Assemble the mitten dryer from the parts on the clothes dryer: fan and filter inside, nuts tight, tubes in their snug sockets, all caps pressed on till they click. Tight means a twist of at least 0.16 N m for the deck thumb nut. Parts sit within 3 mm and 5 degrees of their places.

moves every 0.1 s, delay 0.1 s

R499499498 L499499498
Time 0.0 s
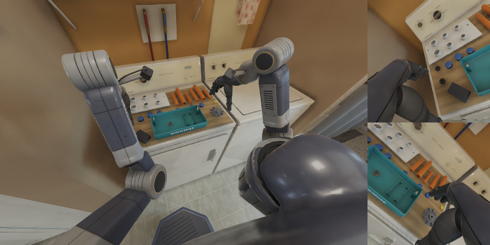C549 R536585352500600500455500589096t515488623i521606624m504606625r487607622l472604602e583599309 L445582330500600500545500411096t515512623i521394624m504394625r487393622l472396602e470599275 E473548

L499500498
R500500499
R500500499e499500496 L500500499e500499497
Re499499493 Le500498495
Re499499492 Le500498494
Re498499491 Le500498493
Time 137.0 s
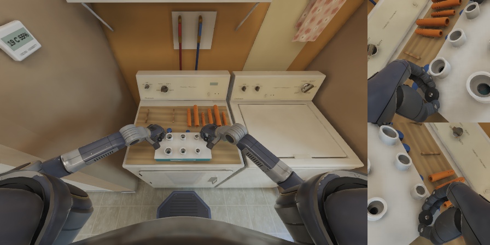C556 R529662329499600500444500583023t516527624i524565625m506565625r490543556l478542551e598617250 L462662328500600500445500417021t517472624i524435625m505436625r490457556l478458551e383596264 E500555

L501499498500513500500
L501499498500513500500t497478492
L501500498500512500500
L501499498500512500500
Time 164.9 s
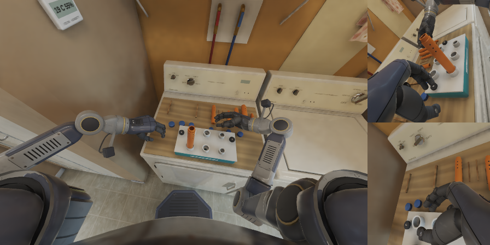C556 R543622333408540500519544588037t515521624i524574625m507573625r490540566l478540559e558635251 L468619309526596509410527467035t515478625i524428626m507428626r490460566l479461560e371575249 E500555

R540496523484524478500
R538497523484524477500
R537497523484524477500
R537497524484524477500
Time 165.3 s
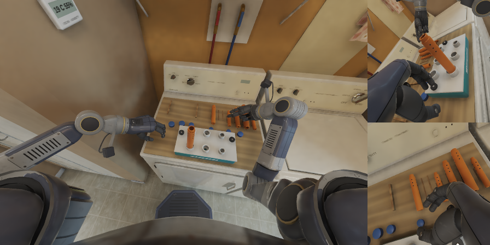C556 R561622345431570517564548560037t515521624i524574625m507573625r490540566l479539559e568629265 L468619309526596509410527467035t515478625i524428626m507428626r490460566l479461560e371575248 E500555

R537500525484523478500
R537510525484523478500
R536521525484524477500
R534532525484523478500e505481525
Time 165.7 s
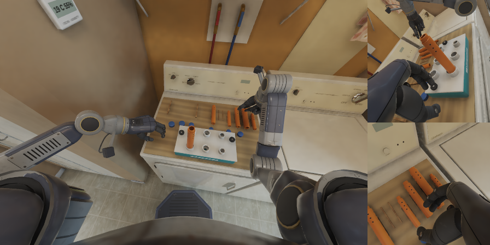C556 R579626356465592517593531521037t515521624i524574625m507573625r490540566l479539559e574620280 L468619309526596509410527467035t515478625i524428626m507428626r490460566l479461560e371575248 E500555

R533540524485522479500e502481524
R530541521486519481500
R525536518488516484500
R516524511493511489500
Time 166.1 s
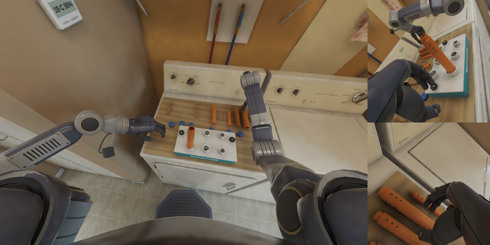C556 R594643365495600503599505488037t515521624i524574625m507573625r490540566l479539559e573611291 L468619309526596509410527467035t515478625i524428626m507428626r490460566l479461560e371575248 E500555

R507512503497505495500
R501505499
hold
hold
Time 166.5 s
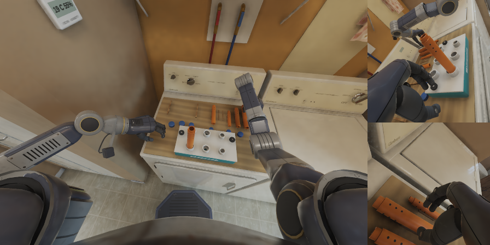C556 R596646366500600500599500483037t515521624i524574625m507573625r490540566l479539559e572609293 L468619309526596509410527467035t515478625i524428626m507428626r490460566l479461560e371575248 E500555

hold
hold
hold
hold
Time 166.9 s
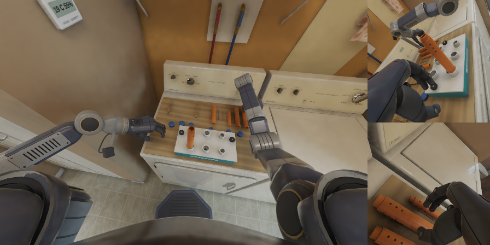C556 R596646366500600500599500483037t515521624i524574625m507573625r490540566l479539559e572609293 L468619309526596509410527467035t515478625i524428626m507428626r490460566l479461560e371575248 E500555

R500500499
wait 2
R500502499
R500505498
R500512498
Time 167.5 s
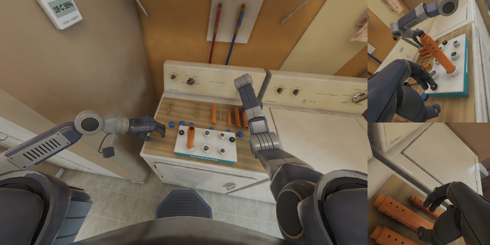C556 R596647366500600500599500483037t515521624i524574625m507573625r490540566l479539559e572609293 L468619309526596509410527467035t515478625i524428626m507428626r490460566l479461560e371575248 E500555

R500518498500499499500
R500520498
R500517499500500500500
R500511499
